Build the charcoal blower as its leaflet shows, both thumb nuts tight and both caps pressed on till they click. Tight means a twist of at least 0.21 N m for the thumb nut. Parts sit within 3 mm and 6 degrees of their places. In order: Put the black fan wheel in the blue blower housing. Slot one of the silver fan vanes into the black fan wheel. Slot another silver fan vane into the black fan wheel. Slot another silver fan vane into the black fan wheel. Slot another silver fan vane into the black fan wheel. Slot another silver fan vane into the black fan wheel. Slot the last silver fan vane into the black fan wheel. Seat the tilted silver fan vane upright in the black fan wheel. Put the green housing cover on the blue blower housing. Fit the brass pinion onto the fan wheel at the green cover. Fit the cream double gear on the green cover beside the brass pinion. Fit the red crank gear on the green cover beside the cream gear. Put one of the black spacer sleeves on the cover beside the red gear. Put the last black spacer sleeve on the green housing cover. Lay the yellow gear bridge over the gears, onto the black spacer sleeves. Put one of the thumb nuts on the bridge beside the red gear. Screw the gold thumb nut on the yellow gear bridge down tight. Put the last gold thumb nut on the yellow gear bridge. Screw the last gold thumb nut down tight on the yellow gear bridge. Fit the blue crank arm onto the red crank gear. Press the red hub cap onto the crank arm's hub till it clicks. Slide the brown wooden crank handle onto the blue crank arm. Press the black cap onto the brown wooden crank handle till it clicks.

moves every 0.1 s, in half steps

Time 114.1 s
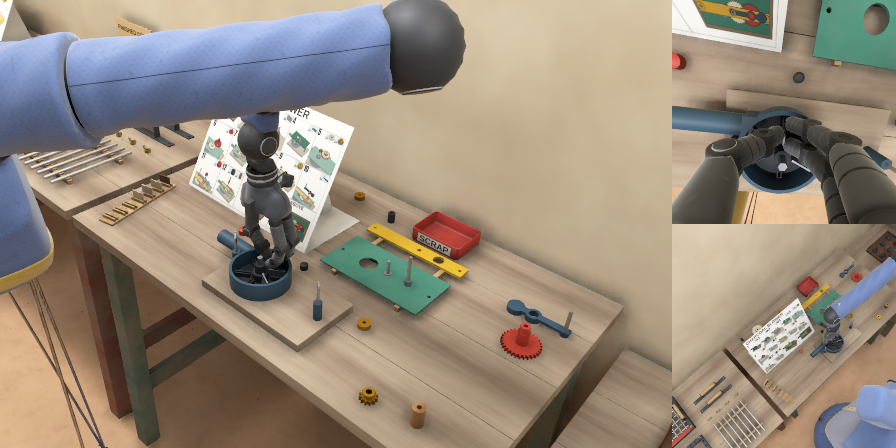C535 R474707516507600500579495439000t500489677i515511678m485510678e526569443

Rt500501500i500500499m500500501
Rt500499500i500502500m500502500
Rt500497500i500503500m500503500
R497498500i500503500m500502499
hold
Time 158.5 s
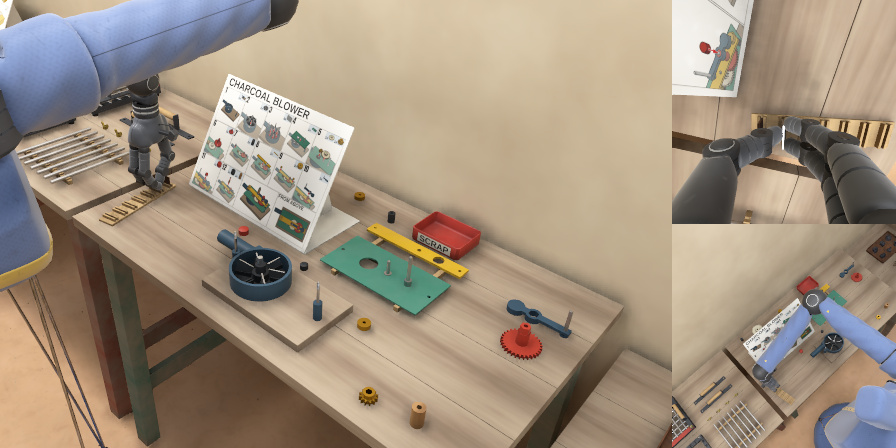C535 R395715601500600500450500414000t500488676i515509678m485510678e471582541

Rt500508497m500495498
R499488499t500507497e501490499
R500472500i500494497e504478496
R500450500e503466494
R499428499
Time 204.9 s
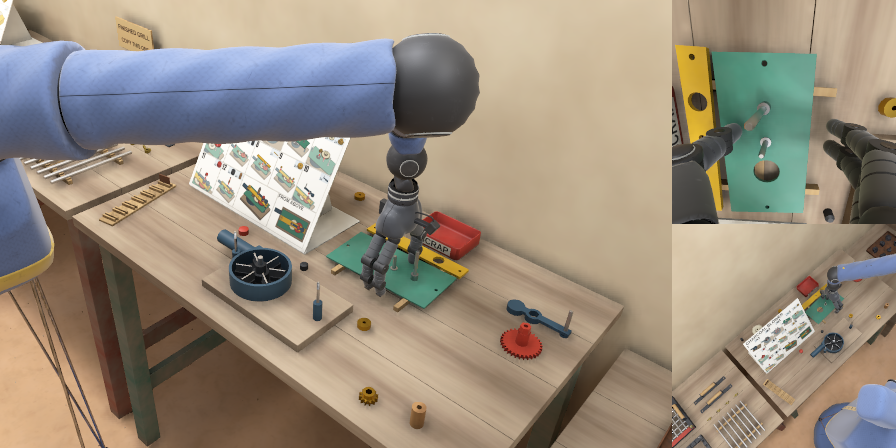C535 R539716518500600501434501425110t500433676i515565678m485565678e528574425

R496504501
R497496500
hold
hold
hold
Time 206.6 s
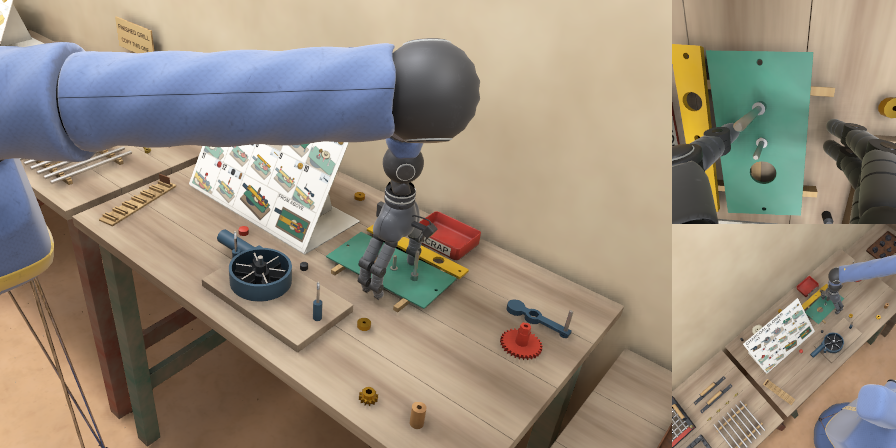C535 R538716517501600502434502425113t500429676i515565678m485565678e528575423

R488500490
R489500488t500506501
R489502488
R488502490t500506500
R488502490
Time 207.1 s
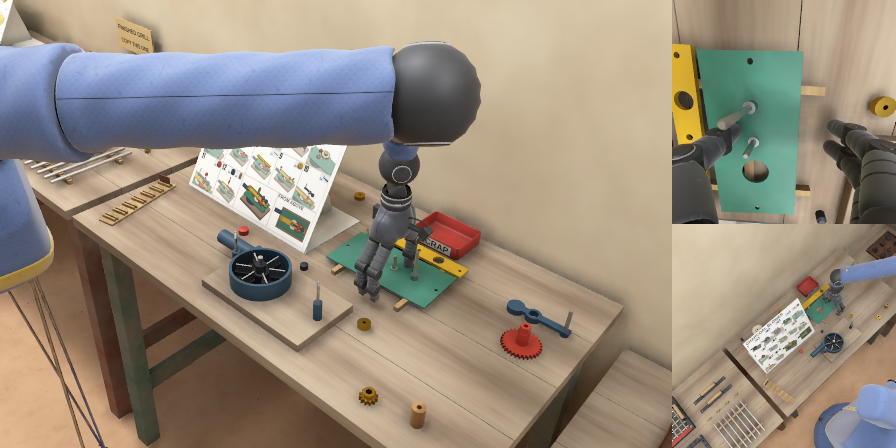C535 R536716515501600502434502425111t500432677i515565678m485565678e528575420

R490502492t500506500
R492502494
hold
hold
Rt500504501
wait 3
R497500497
R497498497
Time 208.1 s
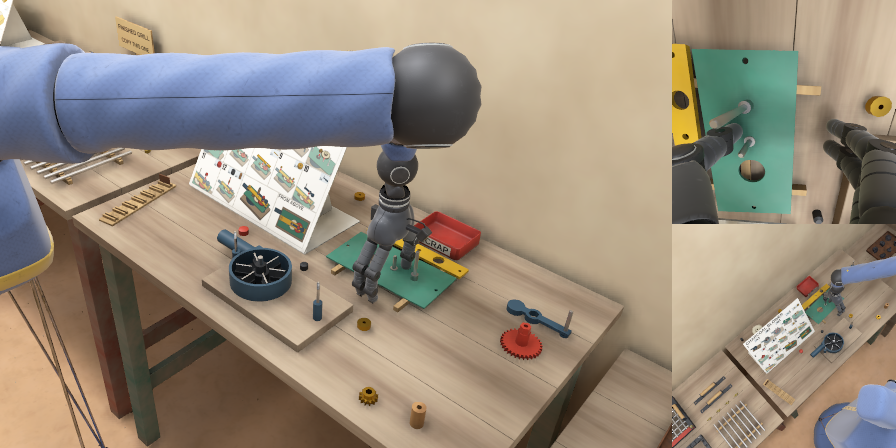C535 R535716514501600502434502425109t500434677i515565678m485565678e527575419

R497496500
R499492501
R498492504t500502500
R493494507t500499500
R487498506t500497500
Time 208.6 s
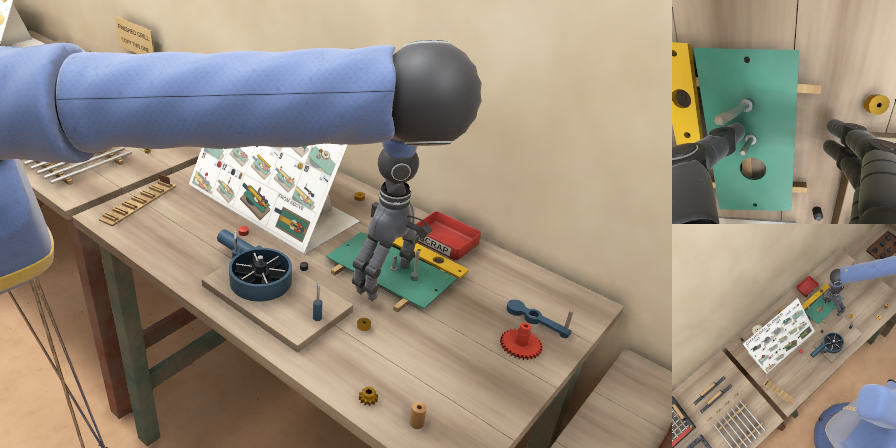C535 R535715515500600501434501425107t500436677i515565678m485565678e528575420

R486498505
R486496505t500497499
R488496505
R487498504
R487498504
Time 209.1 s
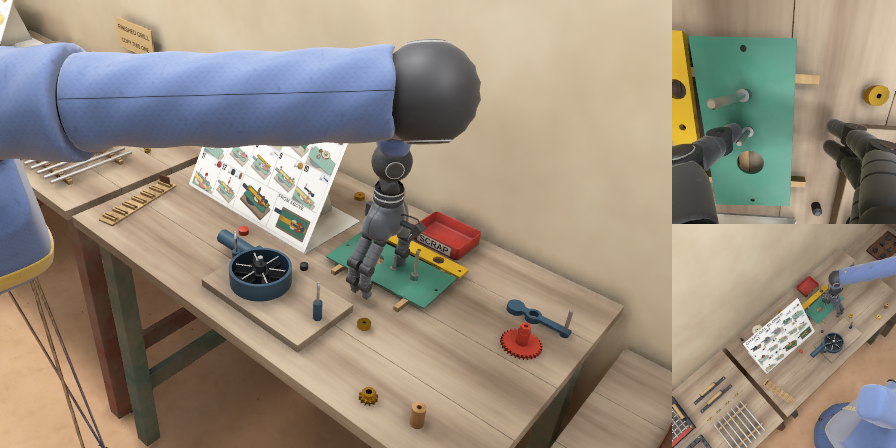C535 R532716516500600501434501425110t500433676i515565678m485565678e528575422

R489496502
hold
R494496497
R492498494
R490498492t500502501
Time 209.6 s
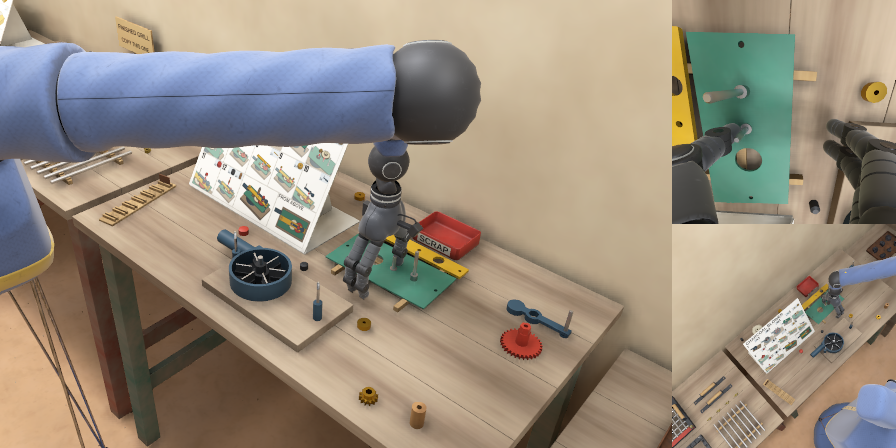C535 R531715516500600501434501425111t500431676i515565678m485565678e528575421

R489498491
R489496491
R489496491
R488498492
R488498492t500503500
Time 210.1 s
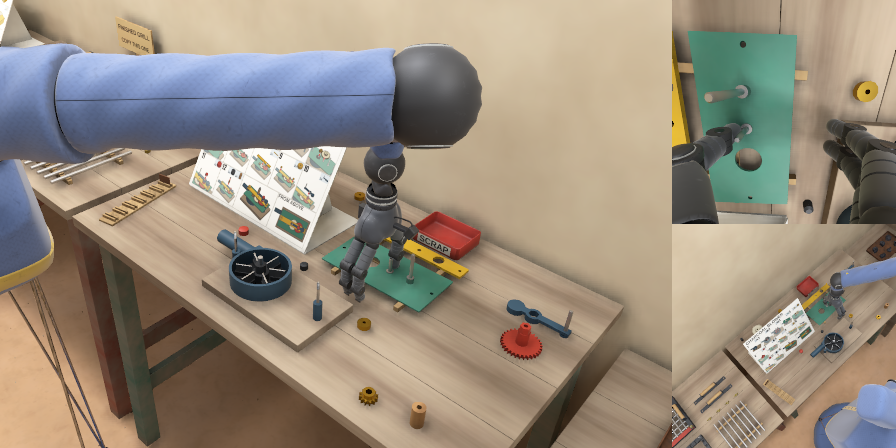C535 R528716513500600501434501425111t500432677i515565678m485565678e528575419

R489498491e501520486
R489496491e501526480
R492498491e501520483
R492498494
hold
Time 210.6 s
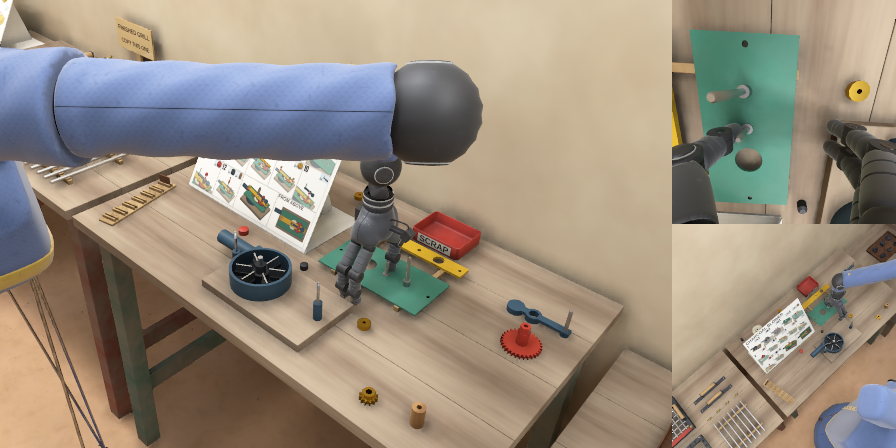C535 R527716511500600501434501425109t500433677i515565678m485565678e528578416

hold
R497496500
hold
Rt500501500
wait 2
R501494501t500494500i500507500m500507500
R507492505t500487500i500515500m500515500
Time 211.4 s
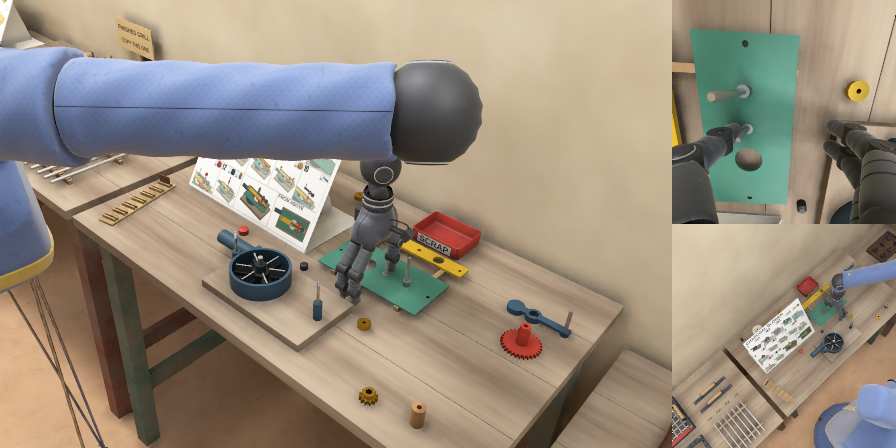C535 R527715511500600501434501425112t500432677i515566678m485566678e528578415

R514488512t500486500
R519486515t500489500
R522486515i500505499m500505499
R523488514499498499500t500499500m500501500
R525492515t500501500i500501500
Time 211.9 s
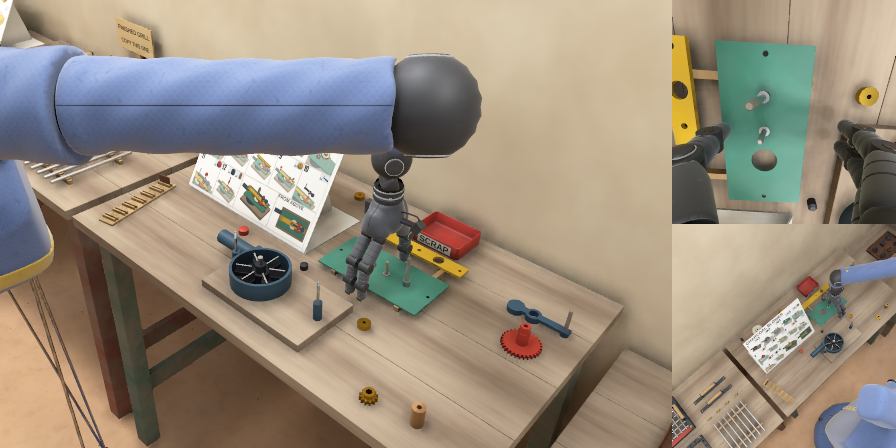C535 R532713515500600500434500425141t500417677i515580678m485580678e528577418

R525498515500500500500
R523504514i500499500
R518506511i500499500
R508510506
R500514503
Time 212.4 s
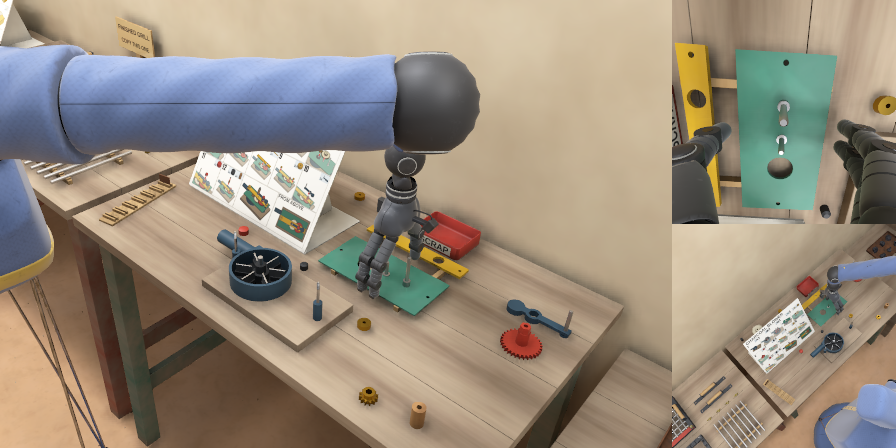C535 R538715518500600500434500425139t500418677i515580678m485580678e528578422

R497514500
R497510500
R497506500
R497500500
hold
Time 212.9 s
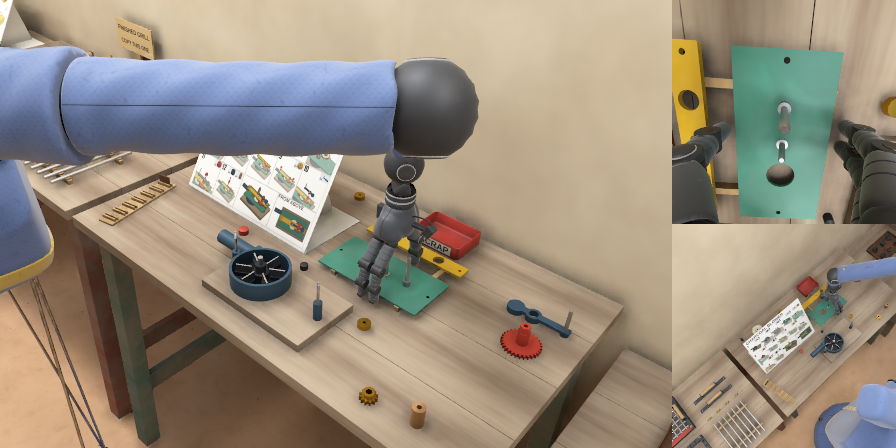C535 R538718518500600500434500425139t500418677i515580678m485580678e528580423

hold
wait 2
R497498500
R497500500
R497502500
R499504501
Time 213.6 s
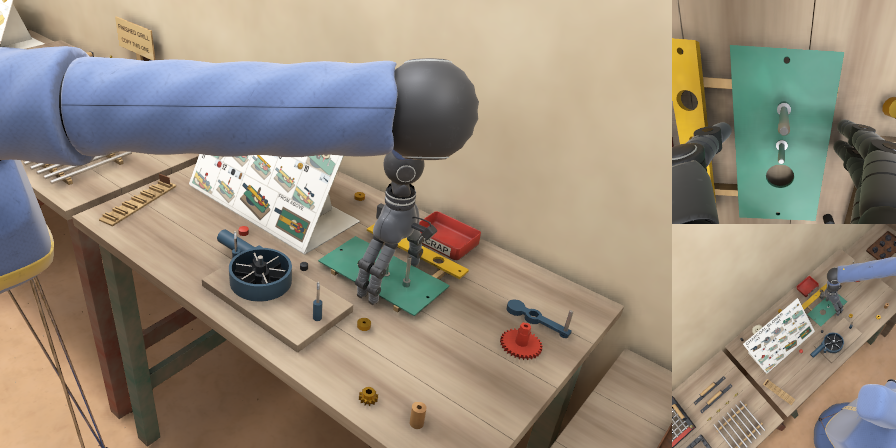C535 R538718518500600500434500425139t500418677i515580678m485580678e528581423

R499504501
R497502500
R497502500
R497502500e500500508
R497502500
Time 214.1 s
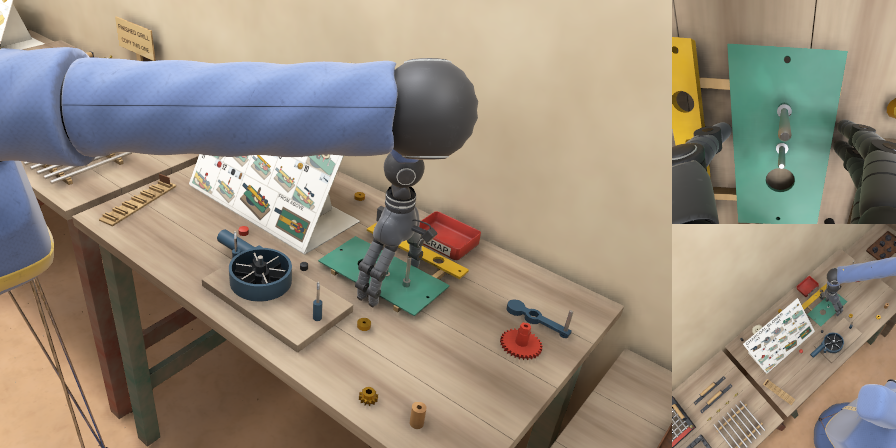C535 R538720518500600500434500425139t500418677i515580678m485580678e528581424

R497502500
R497502500
R497496500
hold
hold
hold
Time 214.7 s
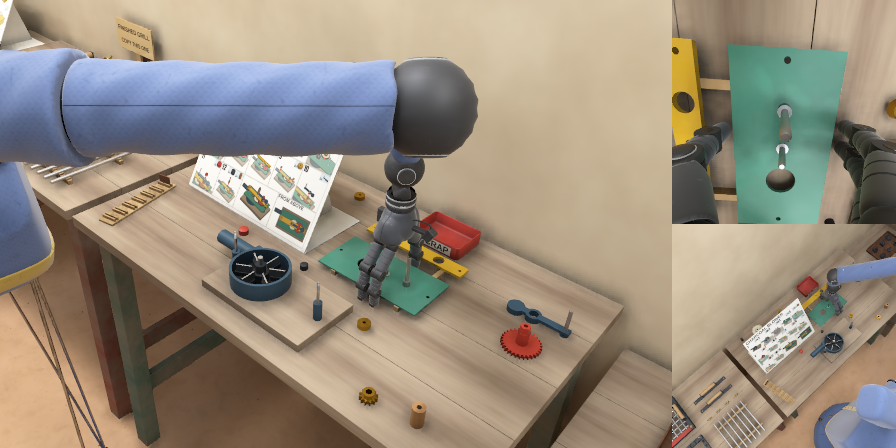C535 R538720518500600500434500425139t500418677i515580678m485580678e528581424

hold
hold
hold
R497498500
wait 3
Rt500508500i500491500m500492500
Rt500512500i500488500m500488500
R496500501
Rt500503501i500498501m500498501
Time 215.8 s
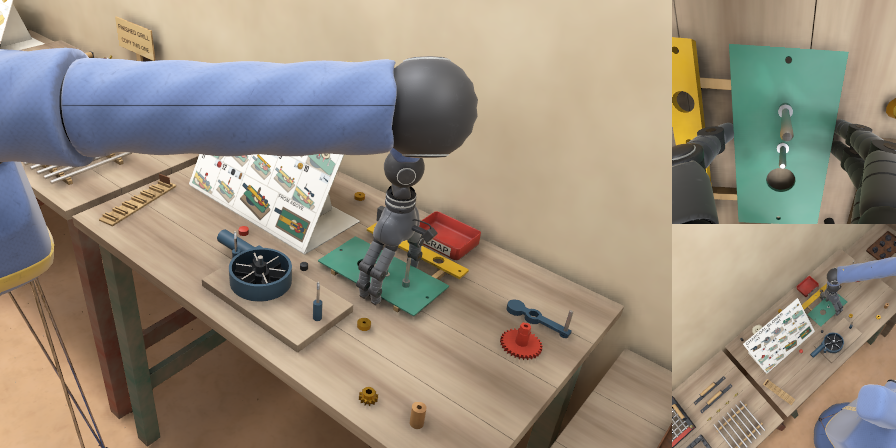C535 R538720518500600500434500425125t500425676i515573678m485573678e528581424

Rt500508502i500494502m500495502
Rt500514503i500490503m500490503
R497500500
Rt500517501i500486501m500486501
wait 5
R497498500
R497496500
